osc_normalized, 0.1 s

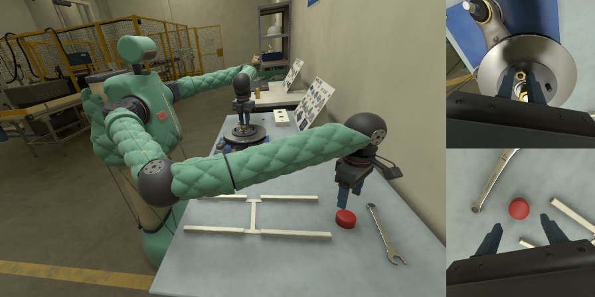R 939 -466 103, 0 0 -100, -67 -74 0, 72. L 585 8 159, -1 0 -100, 89 -46 -1, 24. Base. Camera 729 -973 535, -24 86 -45, 97 21 -12

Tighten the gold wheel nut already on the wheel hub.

[0.000, 0.000, 0.000, 0.000, 0.000, 0.000, -0.30, 0.000, 0.000, 0.000, 0.000, 0.000, 0.000, 0.62, 0.000, 0.000, 0.000]
